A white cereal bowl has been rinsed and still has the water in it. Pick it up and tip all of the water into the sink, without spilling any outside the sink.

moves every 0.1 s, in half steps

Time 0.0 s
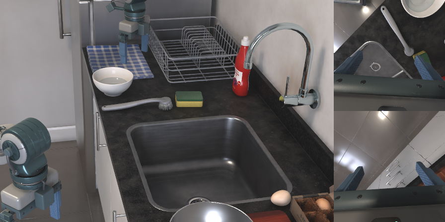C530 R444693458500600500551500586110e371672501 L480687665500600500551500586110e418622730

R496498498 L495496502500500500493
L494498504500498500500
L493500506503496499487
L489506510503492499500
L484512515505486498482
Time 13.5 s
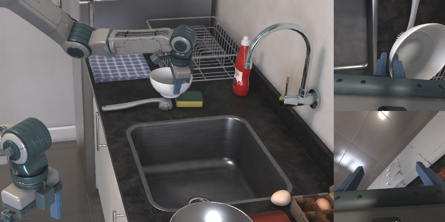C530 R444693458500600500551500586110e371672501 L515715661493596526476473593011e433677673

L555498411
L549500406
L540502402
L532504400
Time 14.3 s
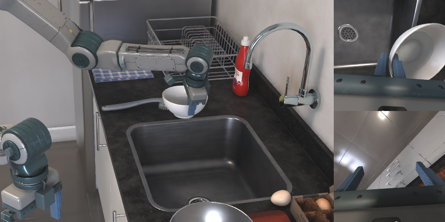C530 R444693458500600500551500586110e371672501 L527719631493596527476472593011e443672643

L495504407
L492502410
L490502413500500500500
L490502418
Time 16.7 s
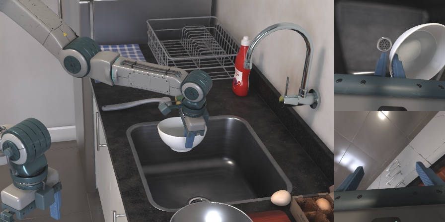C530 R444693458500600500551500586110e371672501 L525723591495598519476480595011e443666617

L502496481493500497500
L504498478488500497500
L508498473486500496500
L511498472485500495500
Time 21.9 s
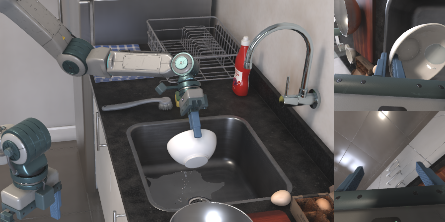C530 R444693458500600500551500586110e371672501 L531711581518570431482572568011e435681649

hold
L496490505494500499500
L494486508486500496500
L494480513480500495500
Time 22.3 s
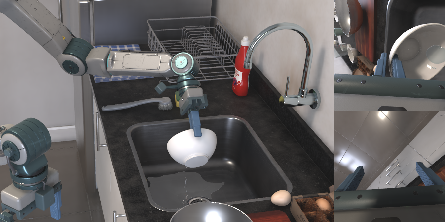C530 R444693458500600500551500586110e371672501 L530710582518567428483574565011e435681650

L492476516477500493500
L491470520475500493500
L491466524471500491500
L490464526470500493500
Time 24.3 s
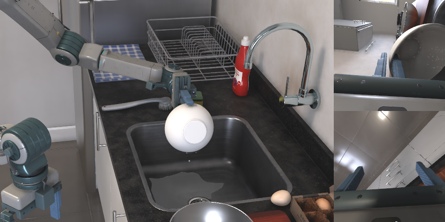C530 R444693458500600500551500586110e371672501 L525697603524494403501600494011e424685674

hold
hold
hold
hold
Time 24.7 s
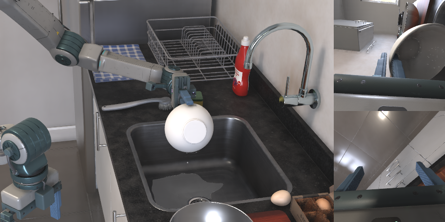C530 R444693458500600500551500586110e371672501 L525697603524493403501600494011e424685674

hold
hold
L496494498
hold
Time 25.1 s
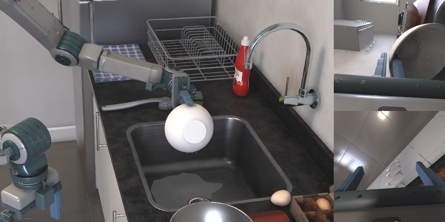C530 R444693458500600500551500586110e371672501 L525697603524493403501600494011e424685674

hold
hold
L496492498
hold
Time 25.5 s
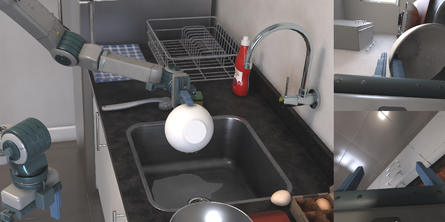C530 R444693458500600500551500586110e371672501 L525697603524493403501600494011e424685674

hold
hold
hold
hold
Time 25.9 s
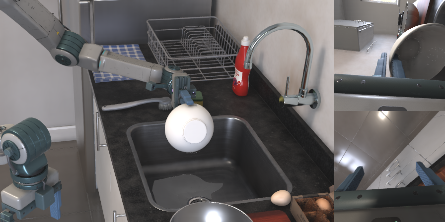C530 R444693458500600500551500586110e371672501 L525697603524493403501600494011e424685674

hold
hold
hold
hold
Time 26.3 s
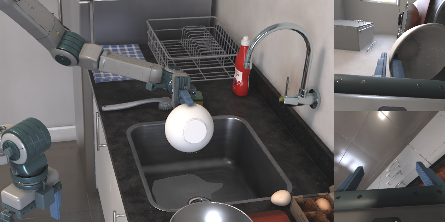C530 R444693458500600500551500586110e371672501 L525697603524493403501600494011e424685674

hold
hold
hold
hold
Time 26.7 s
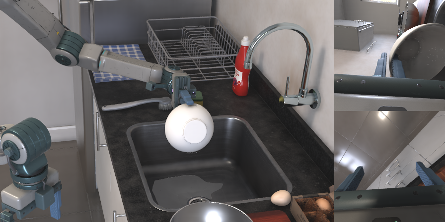C530 R444693458500600500551500586110e371672501 L525697603524493403501600494011e424685674

hold
hold
hold
hold
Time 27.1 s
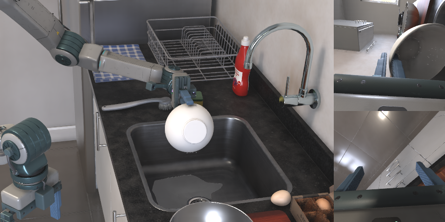C530 R444693458500600500551500586110e371672501 L525697603524493403501600494011e424685674

hold
hold
hold
hold
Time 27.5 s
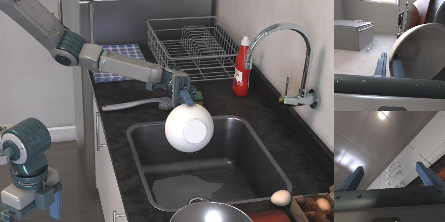C530 R444693458500600500551500586110e371672501 L525697603524493403501600494011e424685674

hold
hold
hold
hold
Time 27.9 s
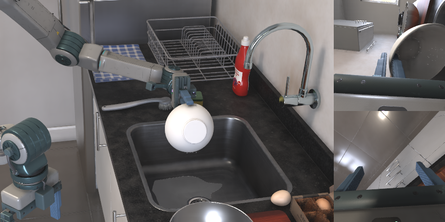C530 R444693458500600500551500586110e371672501 L525697603524493403501600494011e424685674

hold
hold
hold
hold
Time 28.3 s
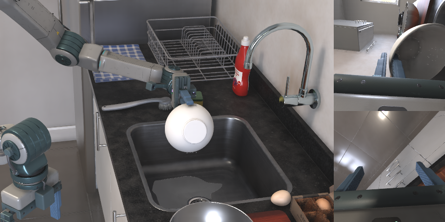C530 R444693458500600500551500586110e371672501 L525697603524493403501600494011e424685674

hold
hold
hold
hold
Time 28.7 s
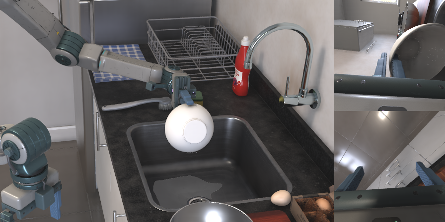C530 R444693458500600500551500586110e371672501 L525697603524493403501600494011e424685674

hold
hold
hold
hold
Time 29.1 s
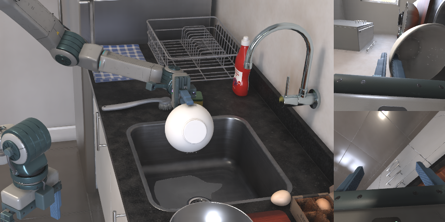C530 R444693458500600500551500586110e371672501 L525697603524493403501600494011e424685674

hold
L497494496500500500500
L496492494506500501500
L499492488512500503500
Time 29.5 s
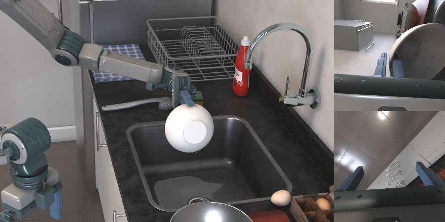C530 R444693458500600500551500586110e371672501 L525697602524495403501600495011e424685674

L500490487518500504500
L501492483525500508500
L501490478531500508500
L502492477538500509500
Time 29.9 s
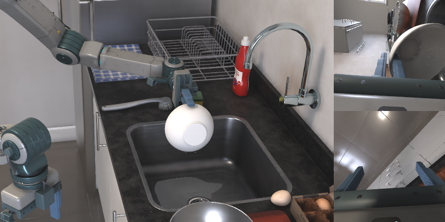C530 R444693458500600500551500586110e371672501 L526697600524510403497600509011e424684675

L503496475540500508500
L504500473544500510500
L506502474546500511500
L504504473548498511500
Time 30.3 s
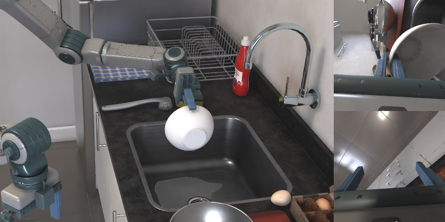C530 R444693458500600500551500586110e371672501 L527698596522534409492594533011e427683673

L505510476549498512500
L502514477549498512500
L501518478549500512500
L501520483549500512500
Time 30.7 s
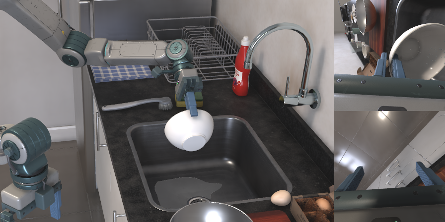C530 R444693458500600500551500586110e371672501 L528701592520558421486581556011e431682666

L500522487549500512500
L500524491549500512500
L499524493549500512500
L499524497549500512500
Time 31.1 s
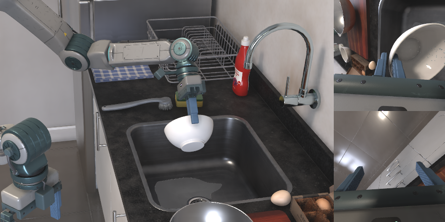C530 R444693458500600500551500586110e371672501 L528706591515578439481563576011e435680656

L498524499549498512500
L496524505551500513500
L494524508551500513500
L491524514551500513500
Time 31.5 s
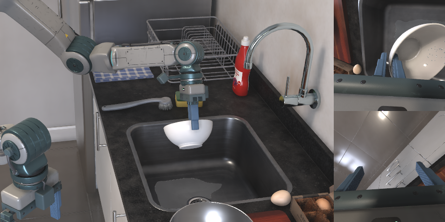C530 R444693458500600500551500586110e371672501 L529710592509592462477539589011e439677644

L491526520551500513500
L490528526549500512500
L490526531549500512500
L492526536549500512500
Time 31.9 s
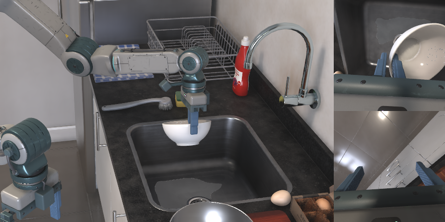C530 R444693458500600500551500586110e371672501 L528715595503599487475513596011e441674635

L490524540549500512500
L491520542547500513500
L491518542543500512500
L494512541538500509500
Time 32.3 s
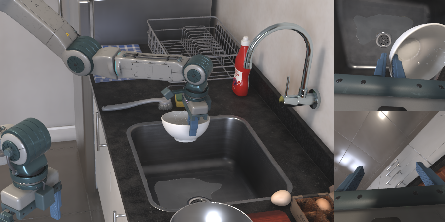C530 R444693458500600500551500586110e371672501 L527719602497599511475488596011e443670628

L494510537531500508500
L493506530524500505500
L493502523520500505500
L492500516
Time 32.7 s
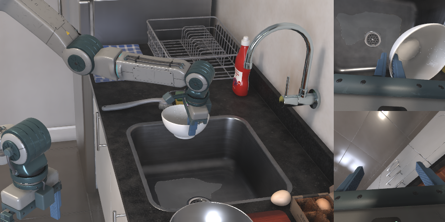C530 R444693458500600500551500586110e371672501 L527721606494597524476476594011e444668625

hold
hold
hold
L496494500504500502500
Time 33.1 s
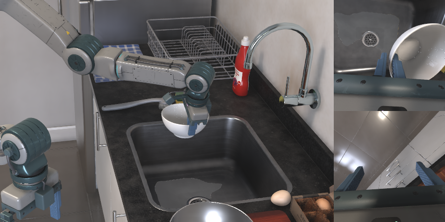C530 R444693458500600500551500586110e371672501 L527721607493597525476474593011e444667625

hold
L497492501
L497492505
L496492514503500499500
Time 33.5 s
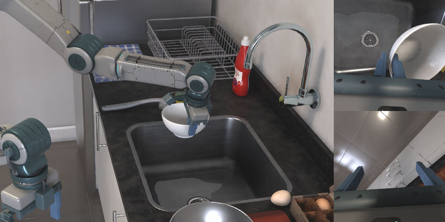C530 R444693458500600500551500586110e371672501 L527721607493596526476473593011e445667624

L498492523
L497490534
L499488544
L498488552
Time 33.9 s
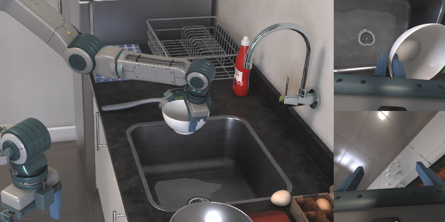C530 R444693458500600500551500586110e371672501 L527721612493596526476473593011e445668627

L498488561
L497486572
L497484581
L494484588
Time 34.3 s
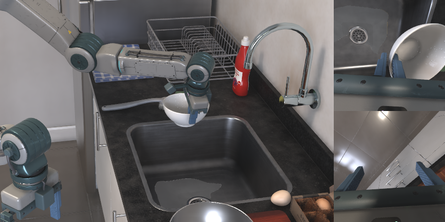C530 R444693458500600500551500586110e371672501 L527720623493596526476473593011e444670634

L490484591
L485480597
L479480601
L472478606
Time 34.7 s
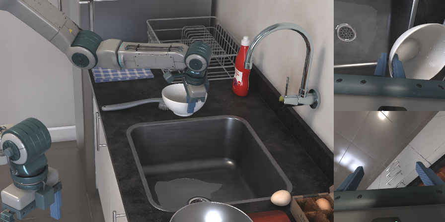C530 R444693458500600500551500586110e371672501 L526718635493596526476473593011e443673646

L463478611
L451478612
L442480608
L431482598
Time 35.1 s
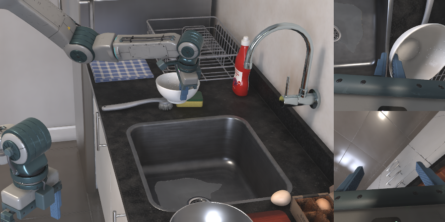C530 R444693458500600500551500586110e371672501 L520715654494596526476473593011e438676662

L422486589
L412492582
L404494576
L398496571
